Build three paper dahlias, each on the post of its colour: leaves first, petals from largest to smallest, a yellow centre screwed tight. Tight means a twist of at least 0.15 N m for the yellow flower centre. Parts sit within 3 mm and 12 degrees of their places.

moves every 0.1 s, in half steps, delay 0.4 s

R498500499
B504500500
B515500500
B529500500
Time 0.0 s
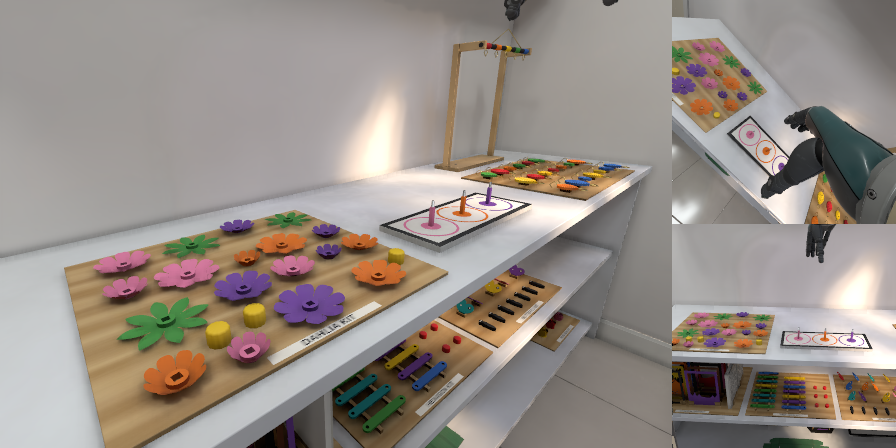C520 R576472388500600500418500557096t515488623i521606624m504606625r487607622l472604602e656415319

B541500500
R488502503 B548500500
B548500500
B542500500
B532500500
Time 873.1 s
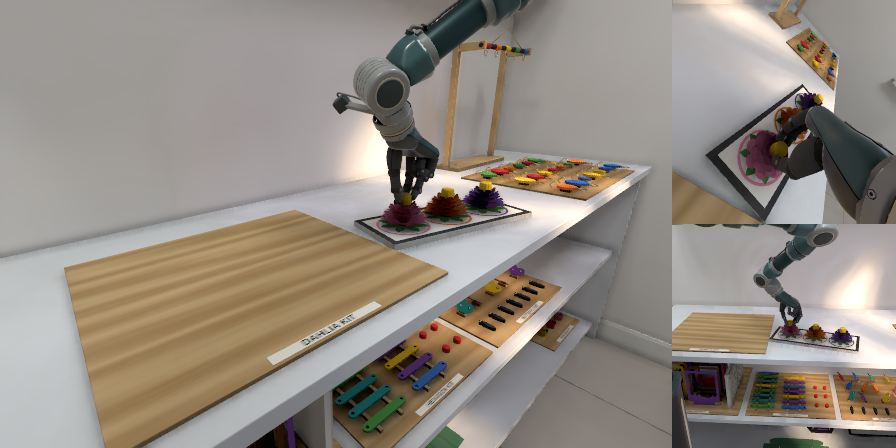C520 R530547411500600500575500566019t515529624i524564625m506564626r490543556l478542551e577450387

R501500498500536500500
R501500498500536500500m500496499r500500499l500500499
R501500498500538500500
R501500498500538500500m500495498r500501499
R502500496500538500500
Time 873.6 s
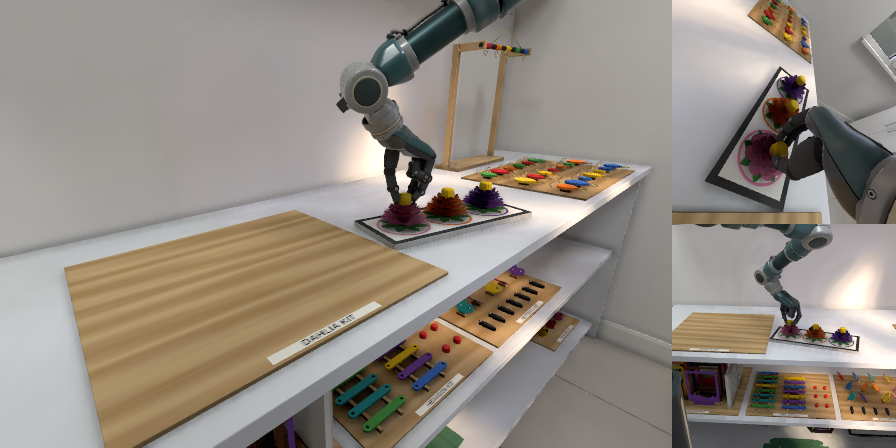C520 R530547411500600500593500537019t515529624i524564625m506563626r490543557l478542552e573452388

R502500496500538500500
R501500498500538500500
R519512487500532491500
R550534463495524476500
R524512476497526488500
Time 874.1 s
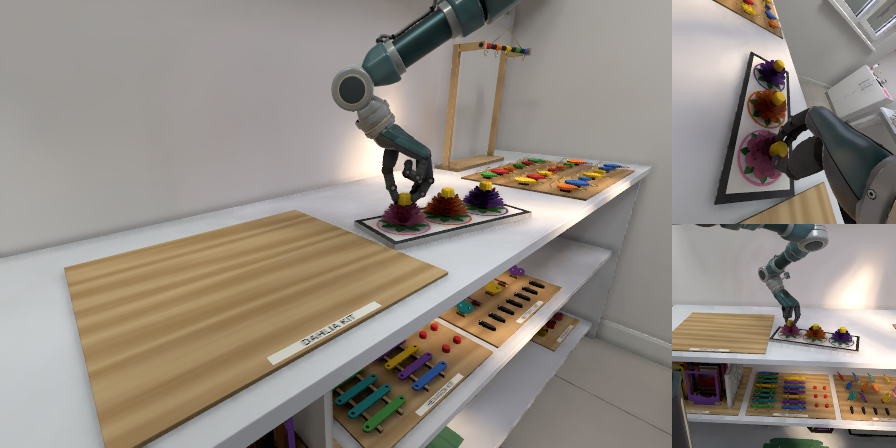C520 R530547411500600500600500506019t515529624i524563625m506563626r490543556l478542551e570454388

R482472511504532511500t499507498i499499500
R470464528508526517500
Rt500502500m500497499
R495490502501504503500t500503499
hold
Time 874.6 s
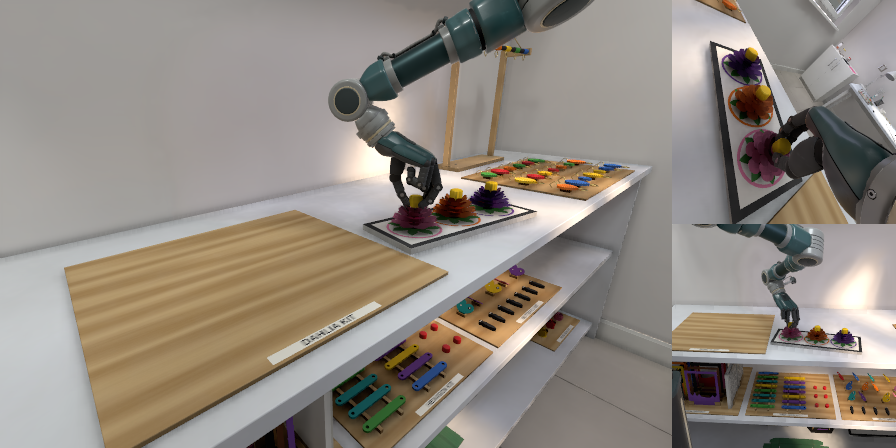C520 R533548408505600498597495477013t516534623i524563624m506561625r490543556l478542551e572470382

R499494497502500501500t501505499i500496500m500496499
Rm500496498
R502496496
Rt500506499i499496499m500495498
Rt500503499i499498499m500497499e498514490
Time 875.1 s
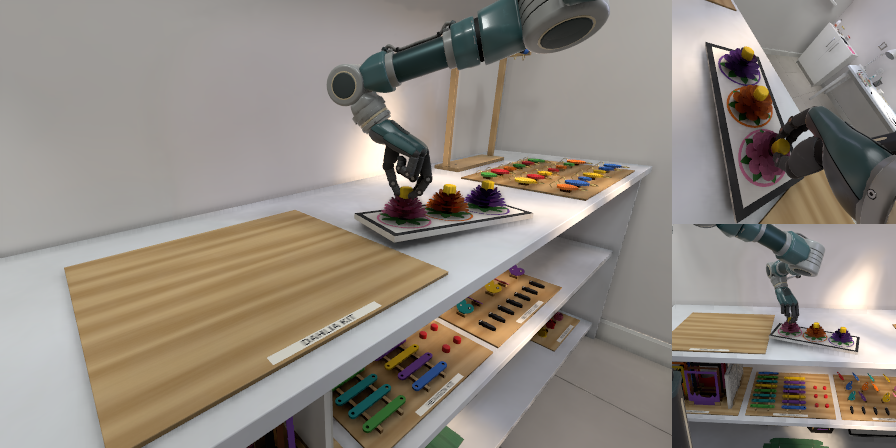C520 R530545411500600500596500470013t516534623i524563625m506561625r490543556l478542551e573473380

Rt500500499i500501500m500500501
Rt500499500m500501500
Rt500498500i500502500m500502500
Rt500498500i500503500m500503499
Rt500499500i500503500m500502499
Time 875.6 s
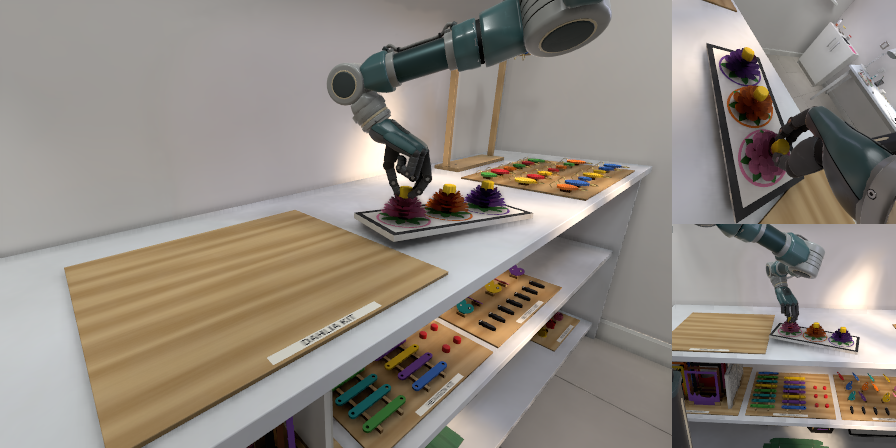C520 R530545411500600500596500471013t516533624i524562625m506560625r490543556l478542551e573474379

Rt500493500i500508500m500510499r500498503l500499503
Rt500491500i500506500m500509500r500499503
Rt500492500m500506500r500498506l501498506
Rt500497500r500499504
Rr500499505l500499504
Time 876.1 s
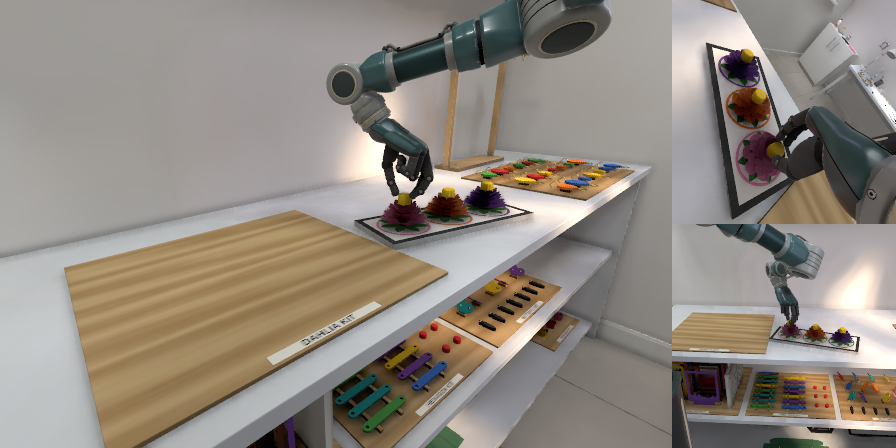C520 R530545411500600500596500471024t515528624i524568625m506566625r490543557l478541551e573475379

Rt500501500r500500502l500500502
R499498497500498500500r500499503l500500502
R499498497500492500500
R501498498500482500500
R502498496500470500500r500500501
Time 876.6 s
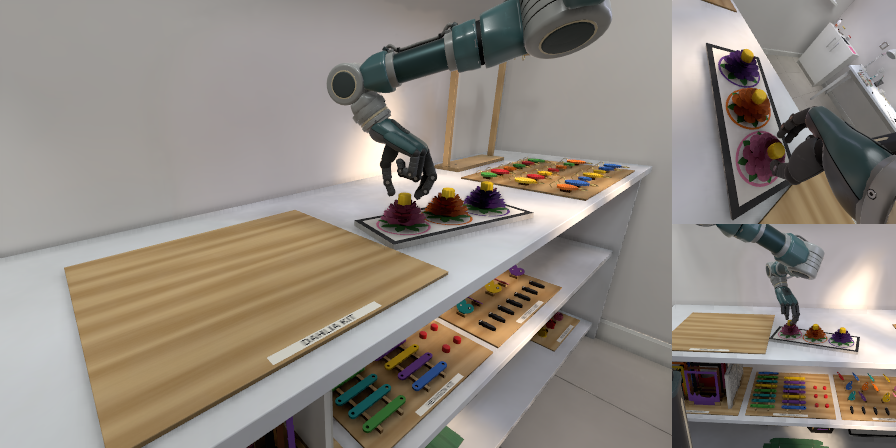C520 R530545411500600500596500471036t515521624i524572625m506572625r490541564l479539558e573475379

R502496496500464500500
R500498496500462500500
R499498497500462500500
R501498498500460500500
R501498498502460501500
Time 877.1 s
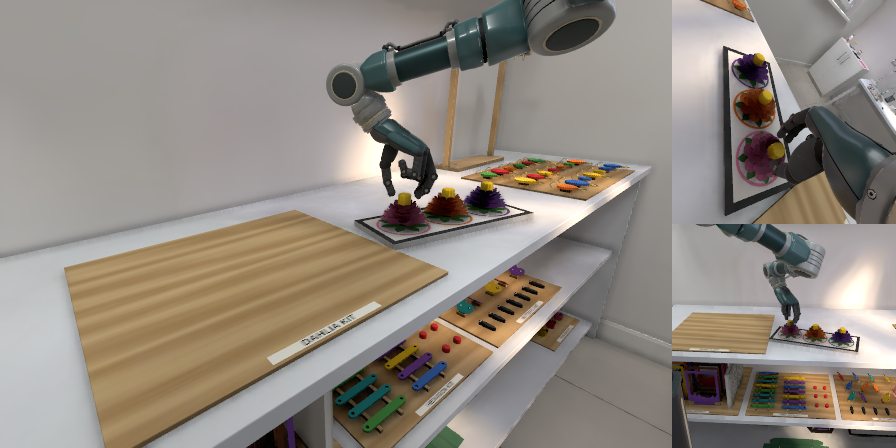C520 R530545411501600500599499487035t515522624i524572625m506572625r490540566l479539559e574474379

R501498498502462501500
R499498497500462500500
R499498497500462500500
R499498497500462500500
R501498498500462500500
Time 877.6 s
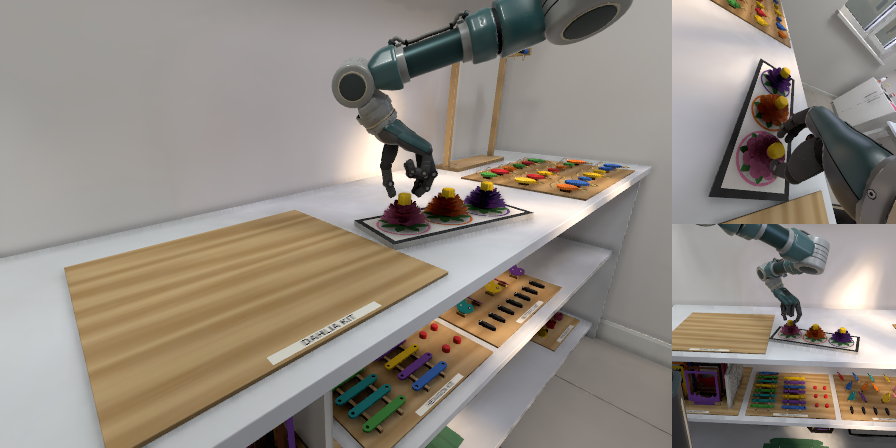C520 R530545411500600500596500526035t515522624i524572625m506572625r490540566l479539559e579469379

R502498496500462500500
R502498496500462500500
R499498497500462500500
R499498497502462501500
R500498496502460501500
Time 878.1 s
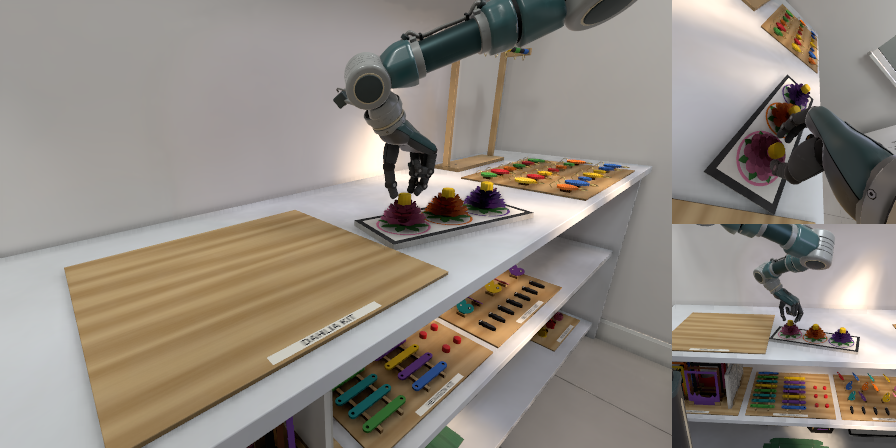C520 R530545411501600500581500559035t515522624i524572625m506572625r490540566l479539559e584465380

R502498496500460500500
R501498498500462500500
R499500497499462502500
R499498497499462502500
R501498498500462500500
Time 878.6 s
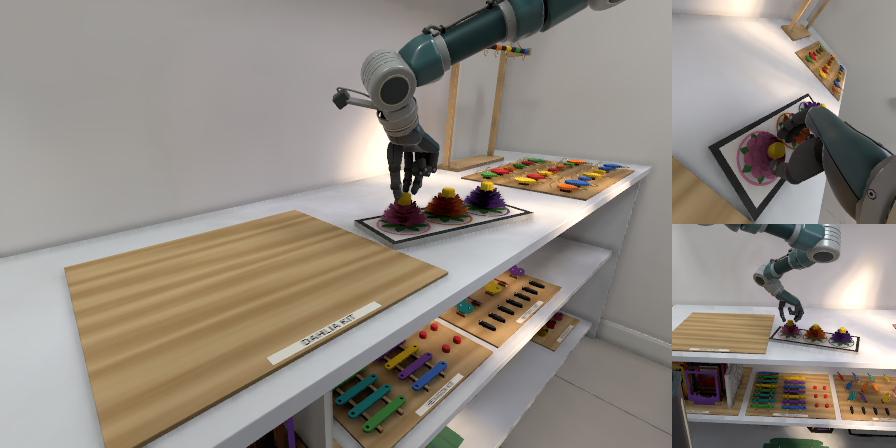C520 R530544411501600501558499582035t515522624i524572625m506572625r490540566l479539559e588460380

R500498496500462500500
R499498497502462501500
R501498498502462501500
R500500496500460500500
R499500497499460502500
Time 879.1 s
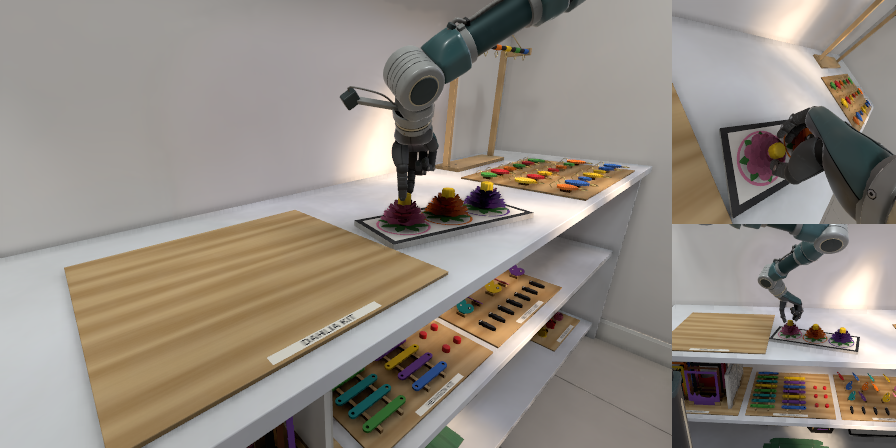C520 R530545411500600500522500598035t515522624i524572625m506572625r490540566l479539559e593451379

R501500498499462502500
R501498498500462500500
R502498496500462500500
R502500496500468500500
R501500498500478500500
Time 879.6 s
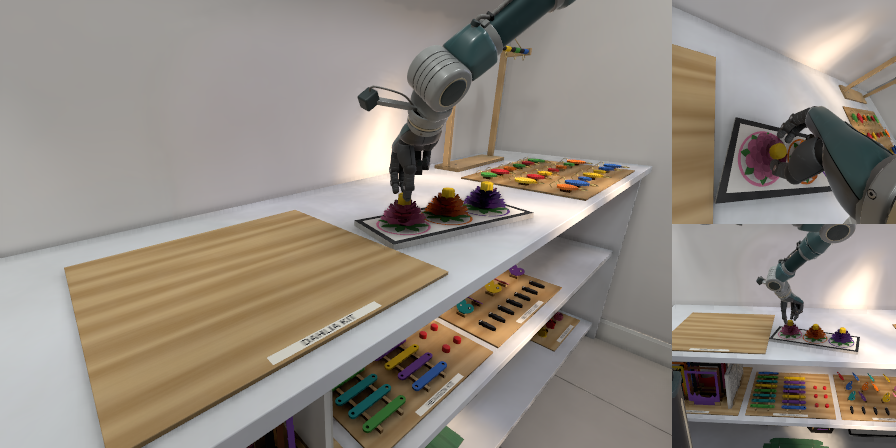C520 R530545411500600500486500599035t515522624i524572625m506572625r490540566l479539559e597443379

R499498497502488501500
R501498498
hold
hold
R503504499t500505500i500495500m500495500
